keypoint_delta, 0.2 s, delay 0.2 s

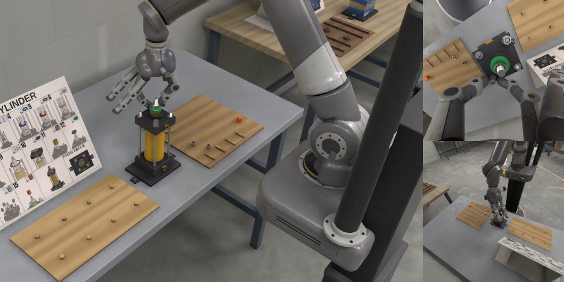R -83 882 1298, 1 100 0, -94 1 -35, 17, tips 0 -22 175, 30 119 162, 0 18 178, -30 124 158. Base. Camera 1101, 6 62 79, 100 -10 0

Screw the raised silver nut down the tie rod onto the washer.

R501500500481501498517500501t500505500i500506494m500493501r500500500
